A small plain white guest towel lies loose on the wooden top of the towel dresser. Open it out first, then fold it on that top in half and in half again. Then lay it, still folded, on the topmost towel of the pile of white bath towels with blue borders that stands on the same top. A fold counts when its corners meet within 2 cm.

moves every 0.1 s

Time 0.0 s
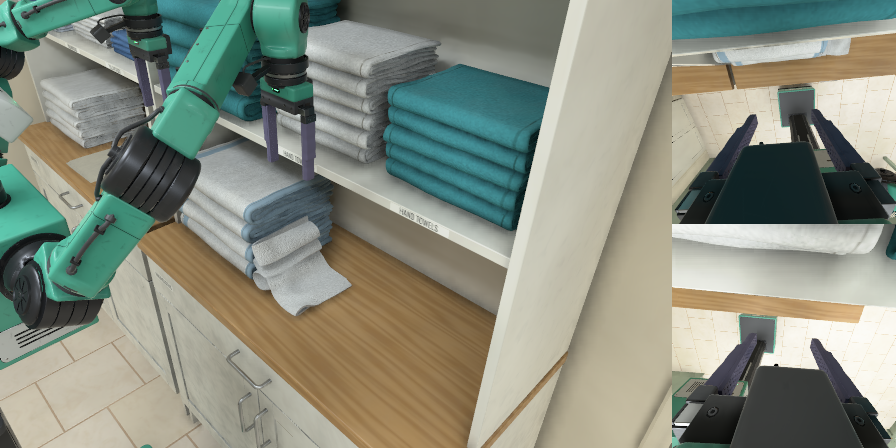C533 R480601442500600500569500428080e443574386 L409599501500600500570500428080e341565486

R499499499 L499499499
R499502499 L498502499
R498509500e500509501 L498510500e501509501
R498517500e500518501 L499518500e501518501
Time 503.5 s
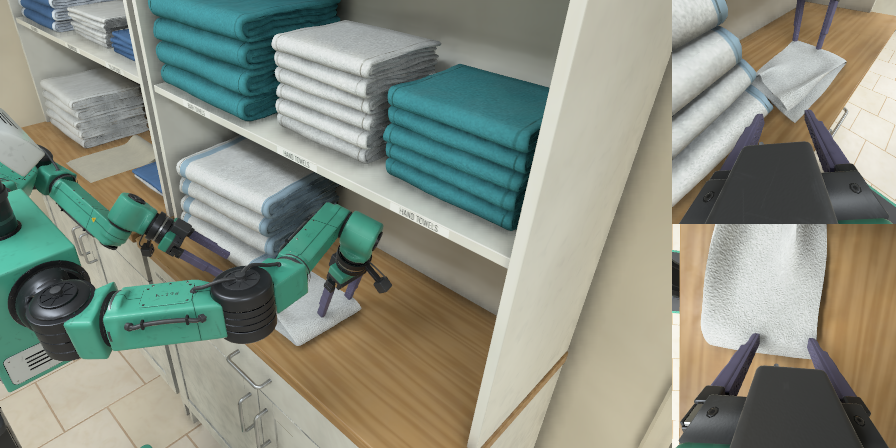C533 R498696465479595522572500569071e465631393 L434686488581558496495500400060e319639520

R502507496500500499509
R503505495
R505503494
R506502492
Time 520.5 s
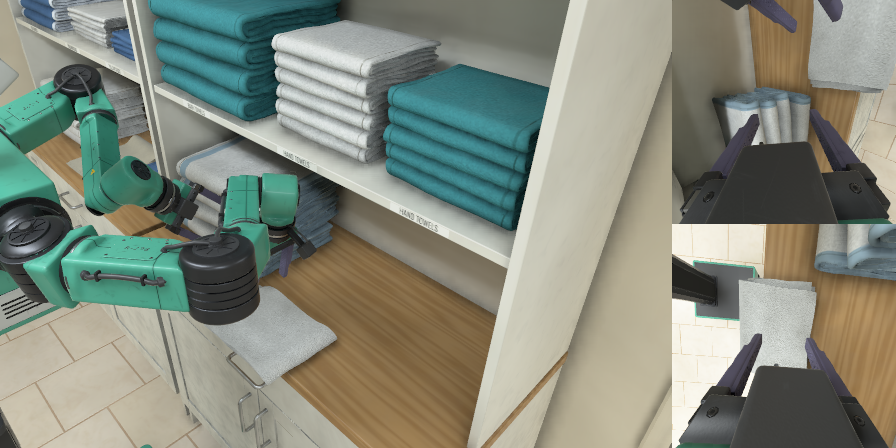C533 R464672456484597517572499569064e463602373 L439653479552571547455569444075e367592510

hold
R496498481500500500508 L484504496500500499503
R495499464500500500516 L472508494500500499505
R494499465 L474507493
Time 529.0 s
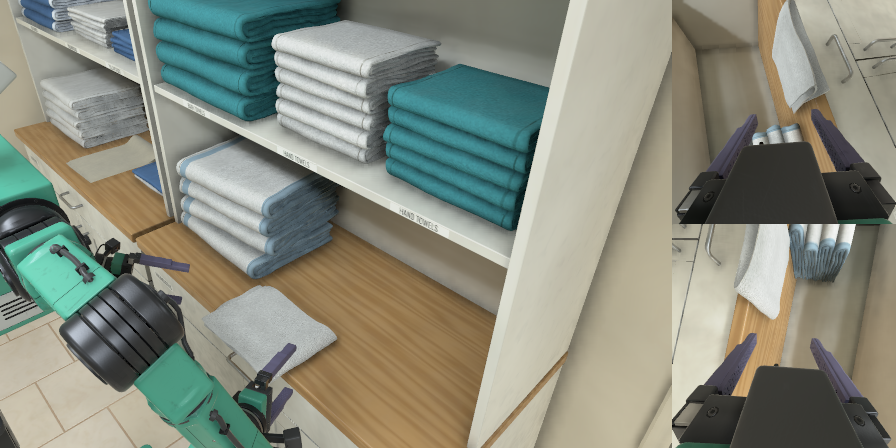C533 R479681407534526590509403524080e446595344 L418681464594532513468595496080e305647497

hold
hold
hold
R497512503 L500511503500502497500
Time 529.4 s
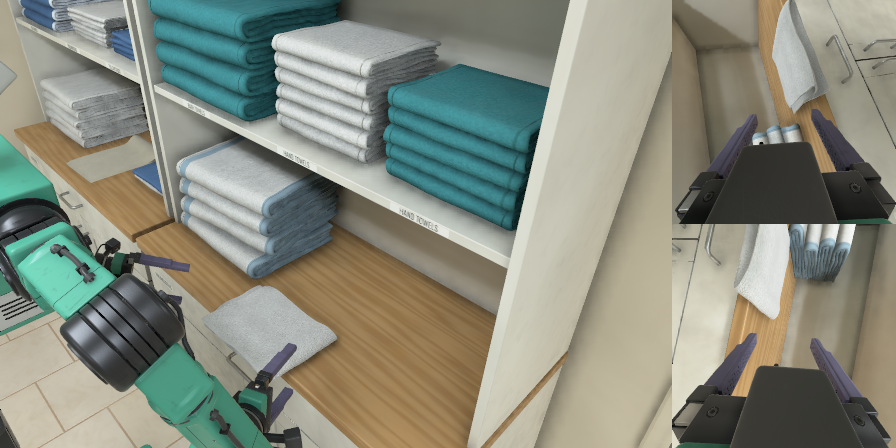C533 R479681407534526590509403524080e446595344 L418681464594532513468595495080e305647497

R496525507 L502524505501504494500
R496531508 L502530506501504493500
R496531508 L501530506500505494500
R496531508 L501530506500505494500
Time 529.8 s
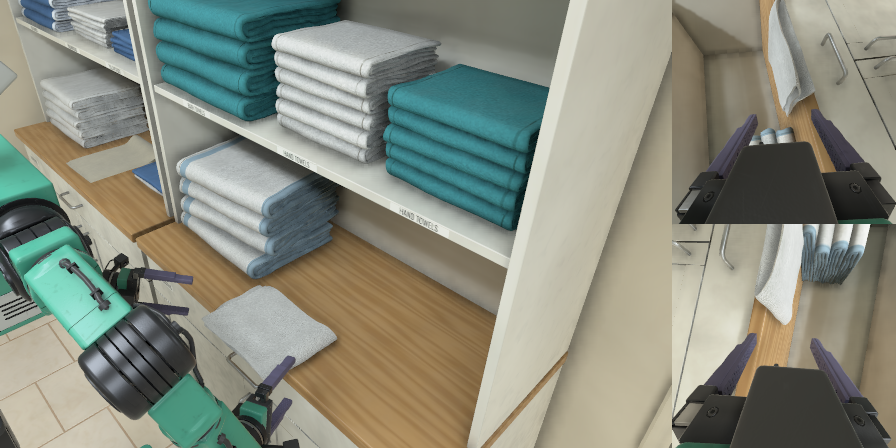C533 R477693410534525591509403524080e447607344 L419692466597523508477597498080e308648498

R496528507499501500500 L501527506500505494500
R496517504 L500516504
R497506501 L499505502500501499500
hold
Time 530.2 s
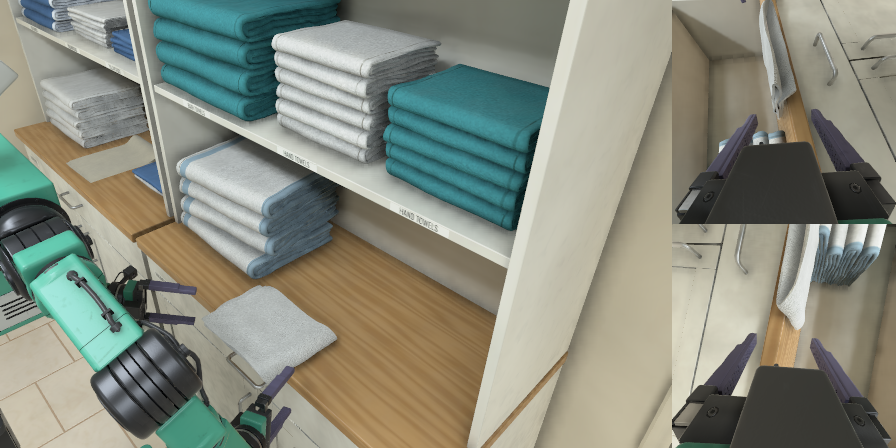C533 R476701412535526590509403524080e447615345 L420700468598518504482598499080e311649499

L499499499
hold
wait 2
L500500500
hold
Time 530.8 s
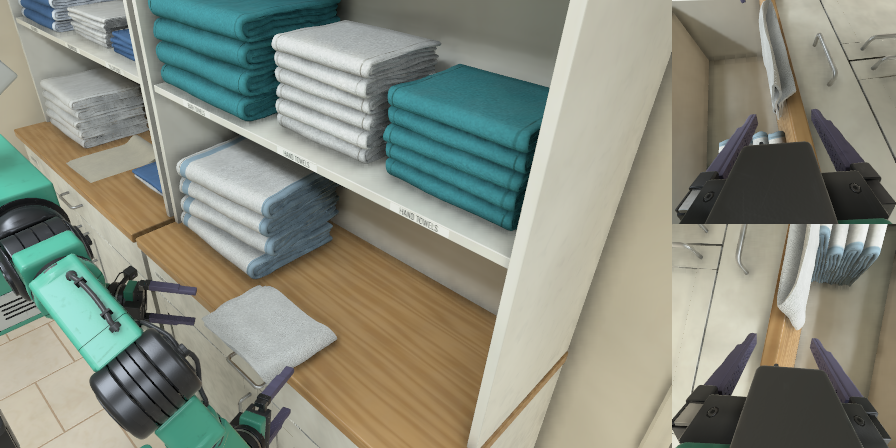C533 R476701412535526590509404525080e447615345 L420700468598518504482598499080e312649499

L499499500
hold
hold
R495500506 L500498495500502499489
R490500512501500500500 L501496489500504499478
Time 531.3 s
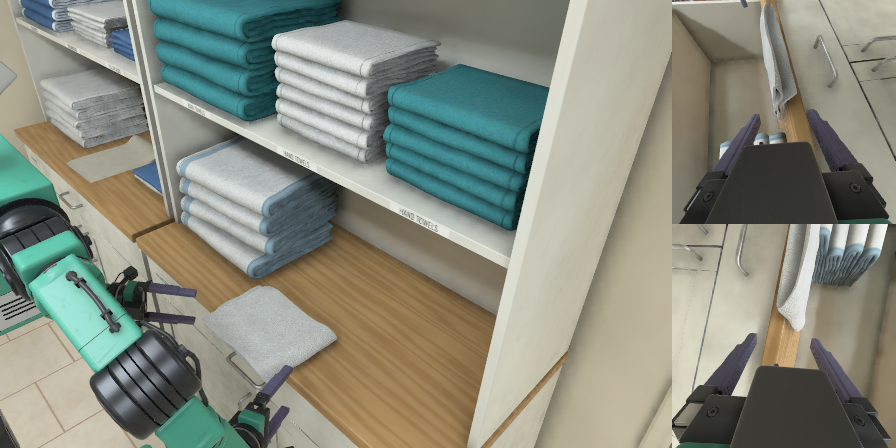C533 R475701414535526590509403524080e447615345 L420699466599517502483599500058e312649499

R488500515 L502496487500505499500
R488500515 L501496487500505499489
R488501515 L501496487500505499500
R488500515501500499500 L501496487500505498489
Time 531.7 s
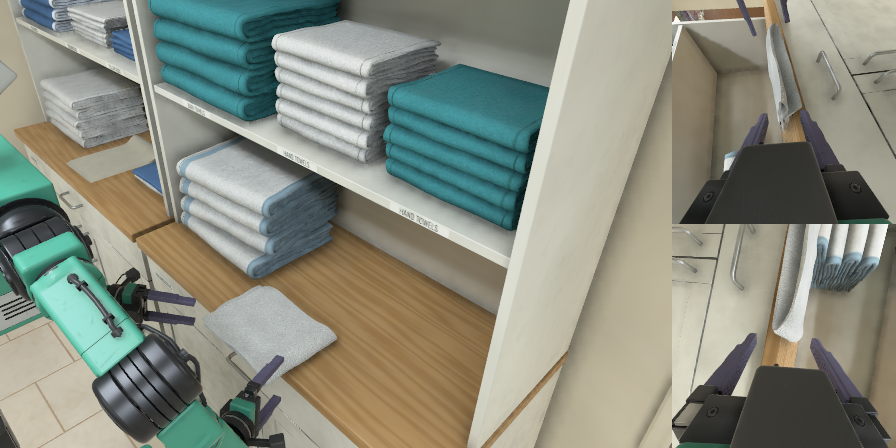C533 R470702421535525590509403523080e447618345 L422698461599516495484599501036e313650499

R488500514 L502496487500505498500
R489500513501500500490 L502496488500504499500
R493500509 L506497491
R497500503501500499480 L510499496500501500500
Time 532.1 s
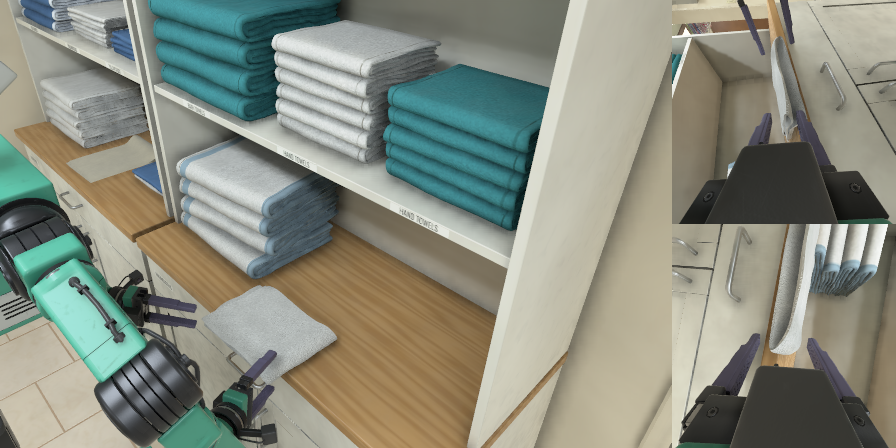C533 R467702425535524591509403522060e447620346 L424697456599514491486599502036e315651499

R499500501 L512499499
R499500500501500499490 L512499499
R499500501 L511500499
R499500501501500500490 L511499499
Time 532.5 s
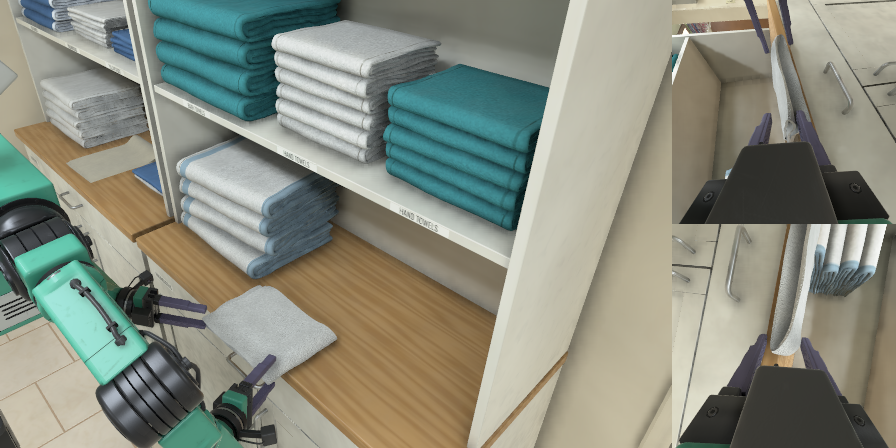C533 R467703425535522591508403521040e446622346 L429697456598514490486599501036e319653498

R499499500501500500500 L511499499
R499499500501500499500 L511499499
hold
L501499500
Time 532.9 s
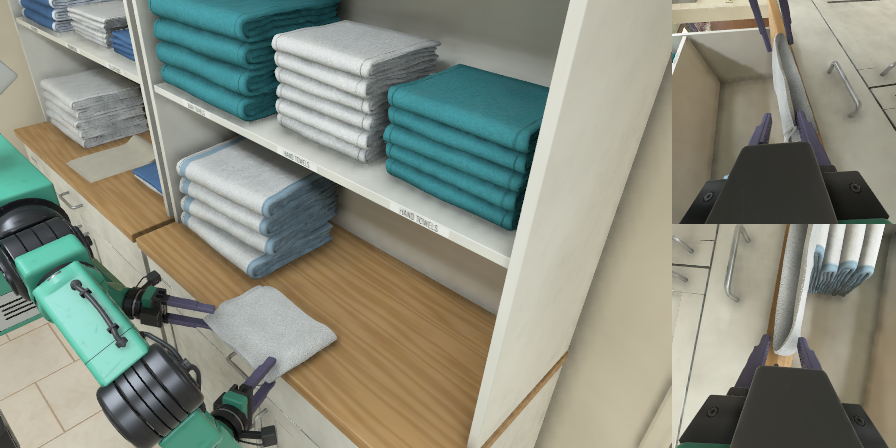C533 R467703425535521591507402520040e446622346 L433697456598514490486599502036e322654497

R499499500
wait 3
R499499500500500500490 L499501499500500500491
R499499500500500500490 L499503499500500500482
R499499500500500500490 L499504500
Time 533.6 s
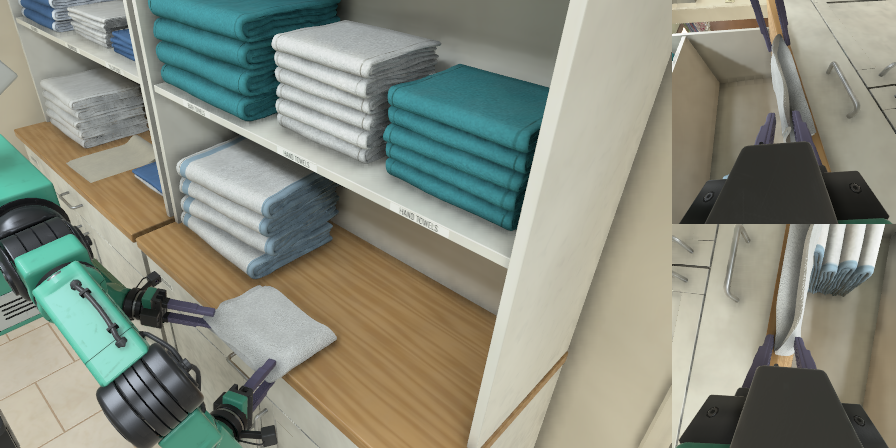C533 R467703426535521591507402520030e446622346 L433698456598515490485599501018e322655497

R499499500500500500490 L498503500500500499492
R499499500500500500490 L498503499
R499500500500500500490 L499503499500500500495
R499500500500500500491 L499503500500500500495
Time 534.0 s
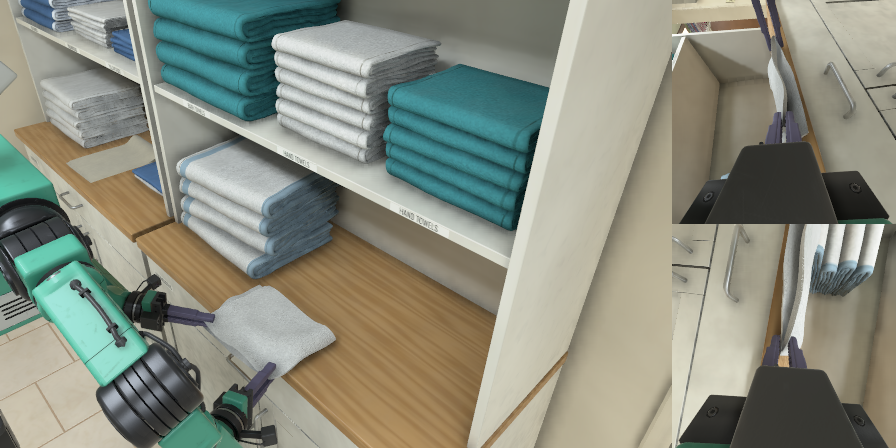C533 R467702426535521591507402520012e446622346 L433699456599514490486599501005e323655497

R499500500500500500494 L499503500
R499500499500500500494 L499502499
R499500499500500500495
R499501499499500500495 L499500500500500500490
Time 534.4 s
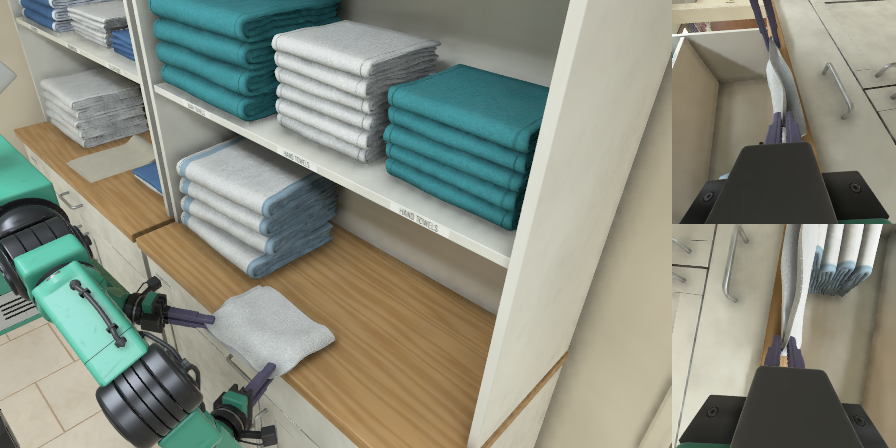C533 R467702426535520591507402519009e446623346 L433700455599514490486599501005e323655497

L499499500
L497498499
L494497498500499500500
L493496498500498500500
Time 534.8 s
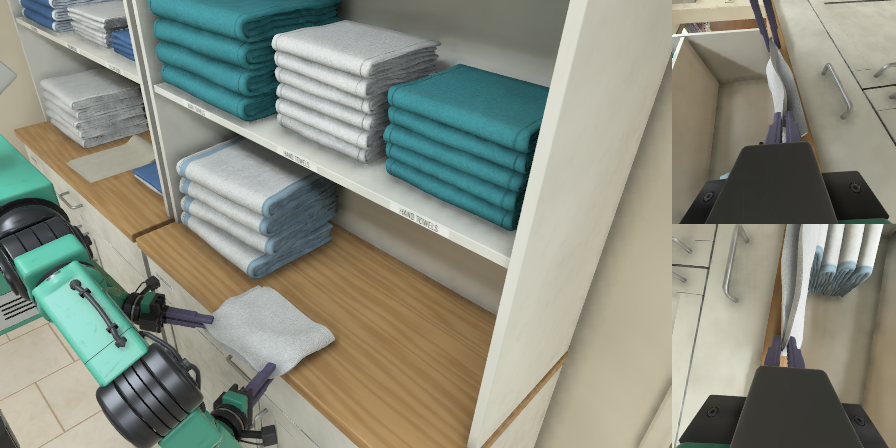C533 R467702426535520591507402519009e446622346 L432700455599514491486599501004e322655497

L493496498
L493496498500498500500
L493497498
L495498499
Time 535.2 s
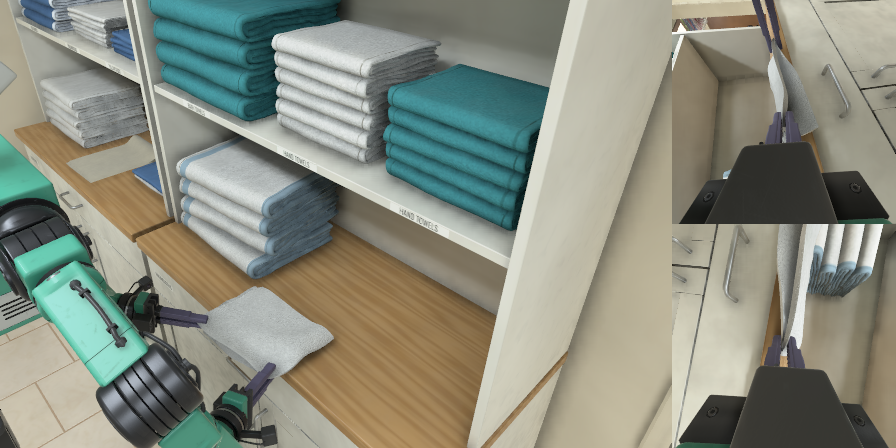C533 R467702426535520591507402519009e446622346 L430699454599515493485599501004e319655495

hold
hold
hold
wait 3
R499501498 L499499501500500499510
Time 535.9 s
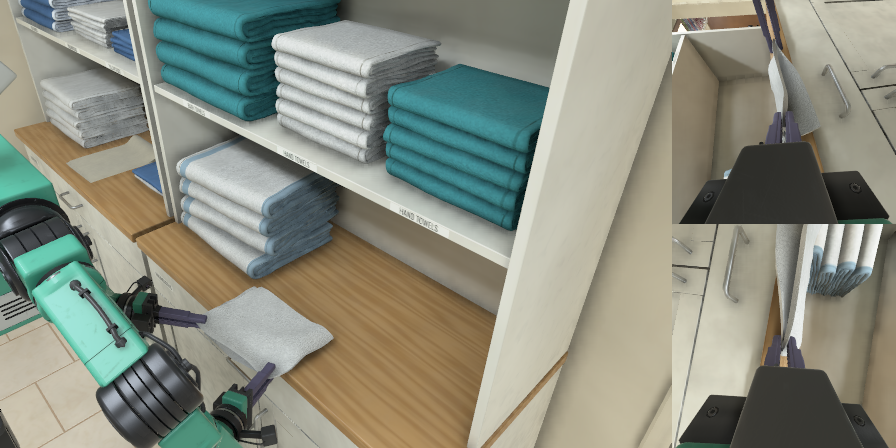C533 R467702426535520591507402519009e446622346 L429698454599515493485599501004e319655495

R498501498500500500500 L499498501500501498518
R498501497 L499498501500501498500
R498501497499499501500 L499498501500501498523
R497500497 L500497500499502498500
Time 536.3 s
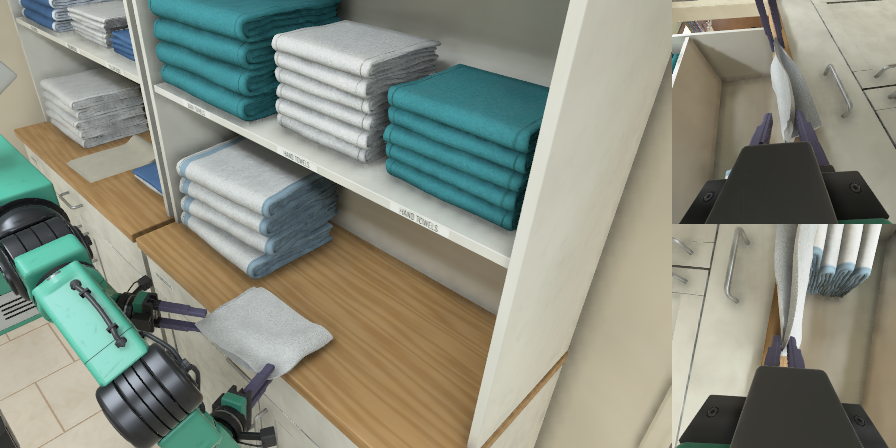C533 R467702425534520592507402519009e446622346 L429698454599513492488599501034e320655496

R497500497 L499498501499502498500
L495499504500502499500
L490500507500503500500
L488500509500504500500
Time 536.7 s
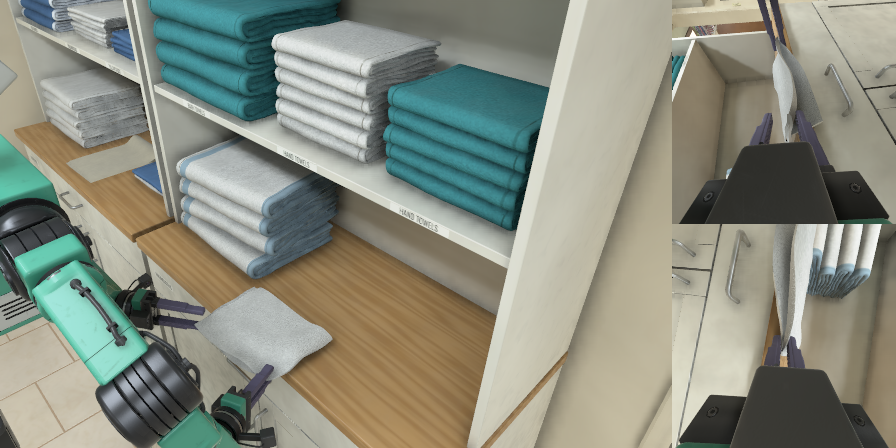C533 R466702424534521592507402519009e446622346 L427698456599511488489599501034e319652499

R498501499500500500500 L488500509500503499500
L490499509500503499500
L492500510500504500500
L494499511500504499500
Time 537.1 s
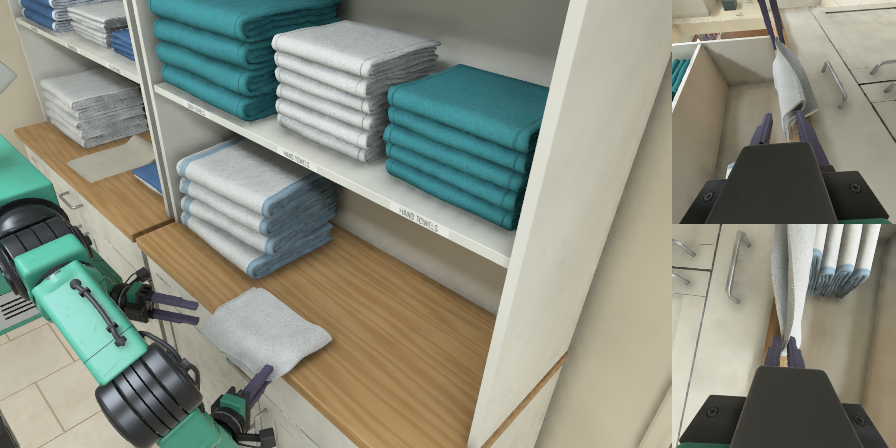C533 R466702424534520592507402519009e446622346 L423698460598511483490599501034e318647504

L495499511500504499500
L496499512500504499500
L498499512500505499500
L500499508
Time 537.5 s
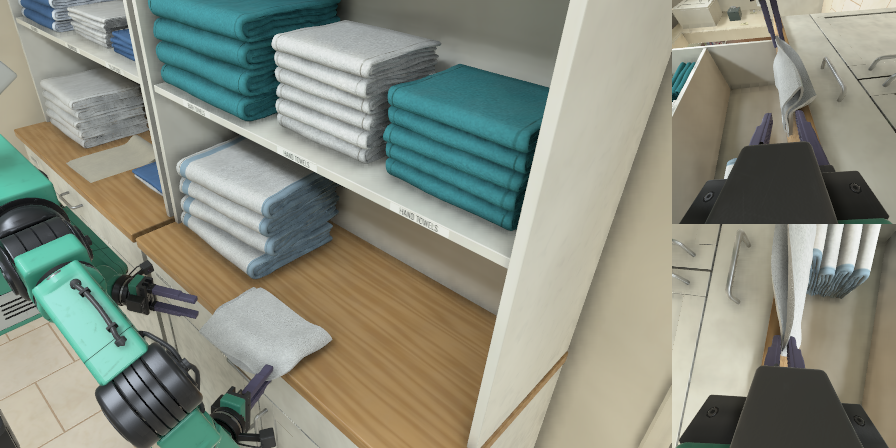C533 R466702424534520592507402519009e446622346 L422697465597509477491600502034e319643508

L500499503
hold
hold
hold
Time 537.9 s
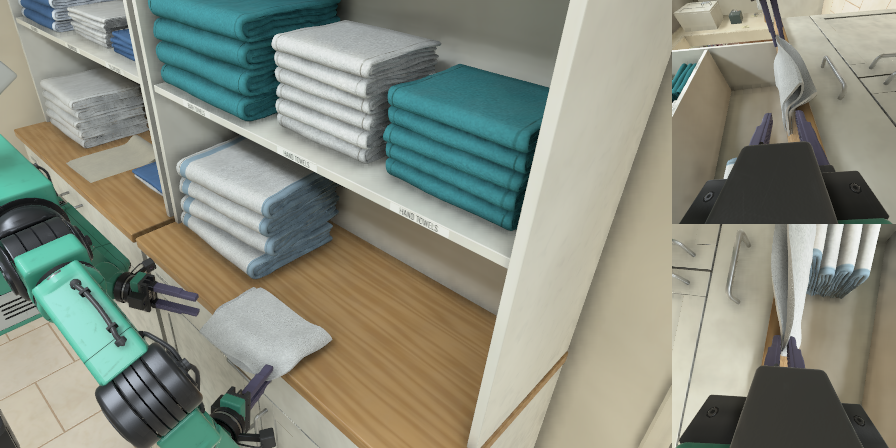C533 R466702424534520592507402519009e446622346 L422697466597509476491600502034e319643508

L501504501500493500516
L503508502500487500532
L503511502500484501500
L504510502500483501540
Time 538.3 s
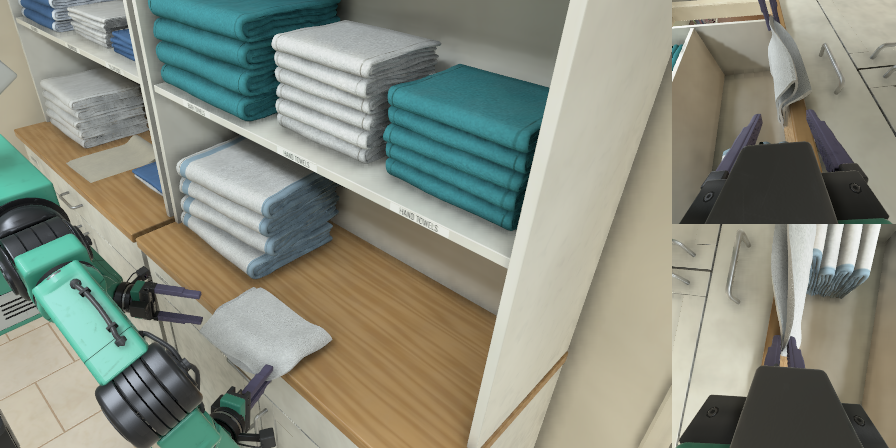C533 R466702424534520592507402519009e446622346 L424701467599510494490600500076e318648503

L505509500500483501514
L507507497500484501500
L510506494500484501500
L513504491500485500500
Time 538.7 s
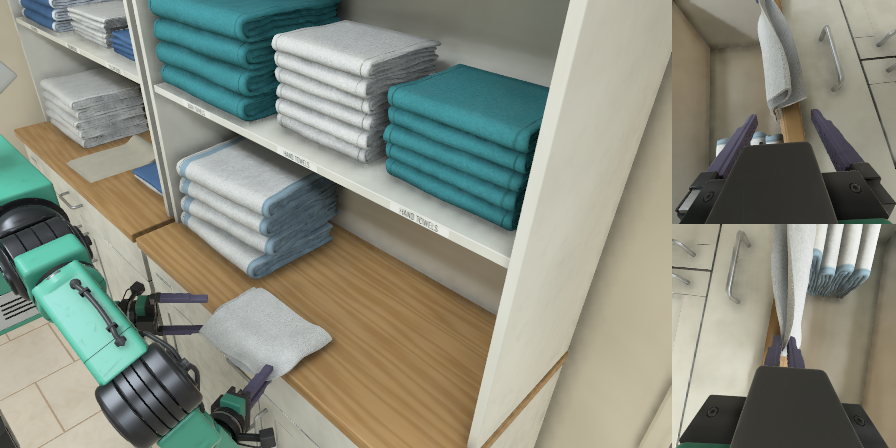C533 R466702424534520592507402519009e446622346 L428704466598511516489599498080e318658492

L515502488500485500500
L516500486500485501500
L517499485500486501500
L517499484500486501500
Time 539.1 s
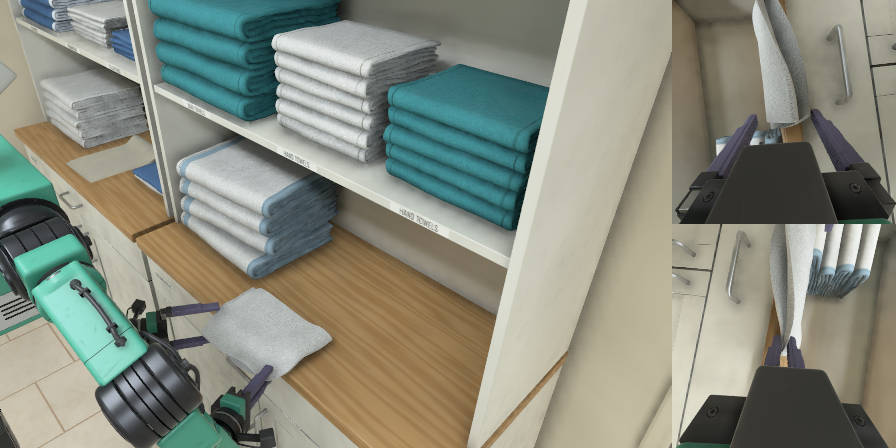C533 R466702424534520592507402519009e446622346 L435704460592511536490599496080e324666476

L517500485500486501500
L516500485500487501500
L509499491500492501500
L502499496499497500500
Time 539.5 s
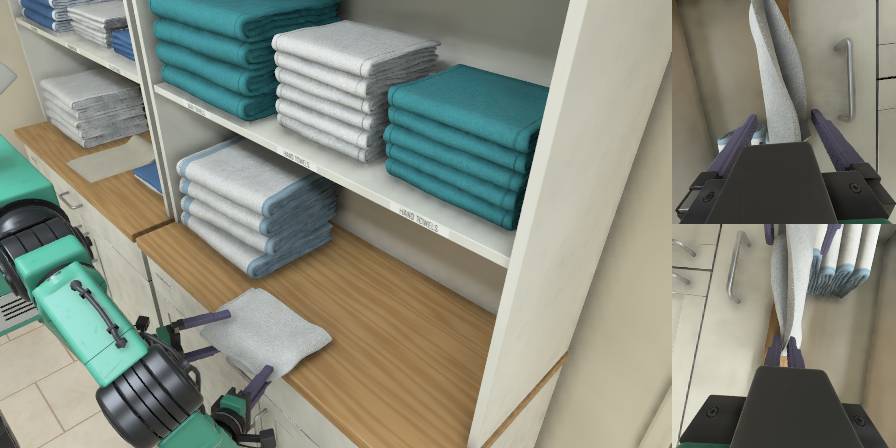C533 R466702424534520592507402519009e446622346 L441704455586512550489599495080e334669461

hold
hold
hold
L500499500
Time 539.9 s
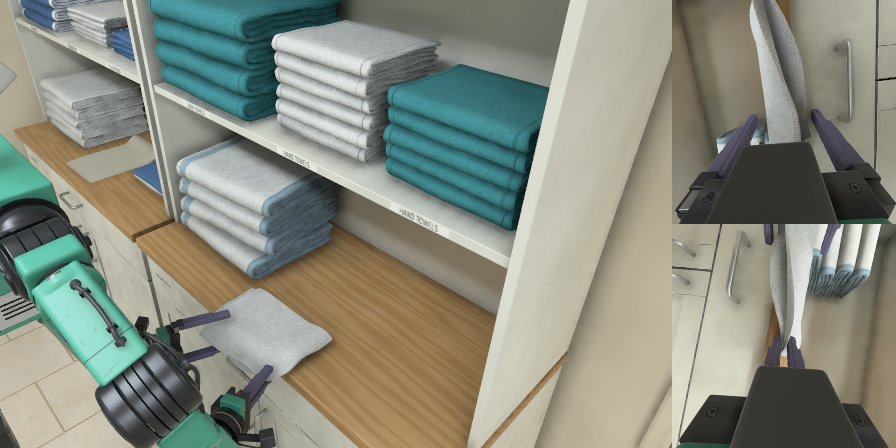C533 R466702424534520592507402519009e446622346 L441704455586512550489599494080e334669461

L500498500500500502491
L499496501498500505500
L498494500496500507482
L498492500495500508500
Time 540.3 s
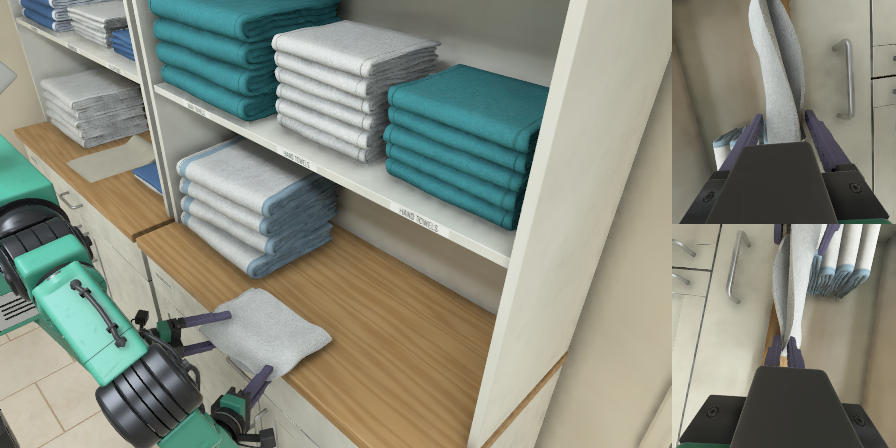C533 R466702424534520592507402519009e446622346 L441703455584521549482598490062e331669461

L498492500495500508490
L499493501495500507500
L499494500496500507492e496499495
L498495499496500508500e497499494
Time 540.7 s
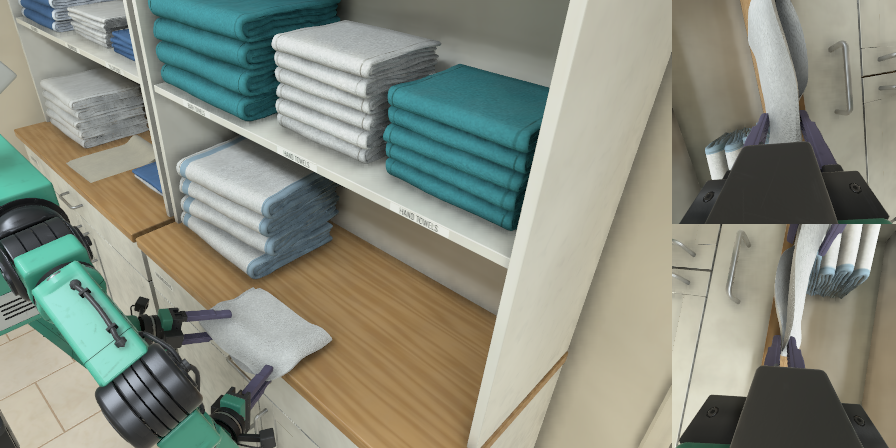C533 R466702424534520592507402519009e446622346 L440700455581534547470594483044e328669458

L497497498495499508490
L497498499495499508490
L498499499497500506494
L498501499498500503500
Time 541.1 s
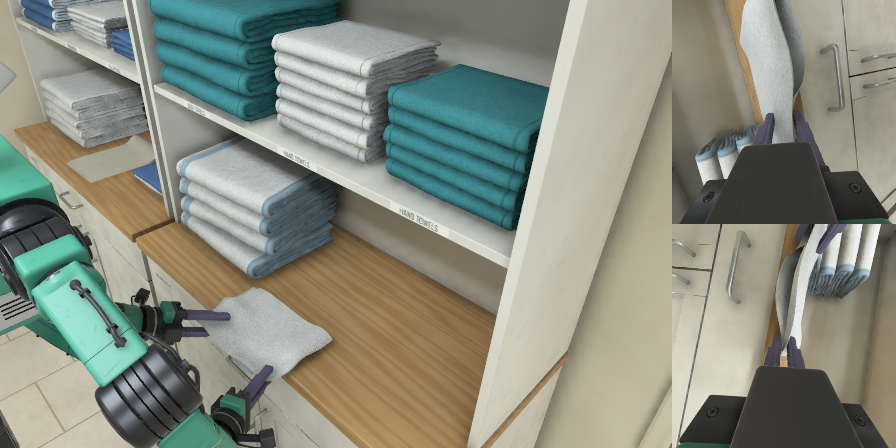C533 R466702424534520592507402519009e446622346 L440700454577545545461589478028e327668455

L498502499499500501492
R499500500 L498503499
L498503499500500500492
L498503499
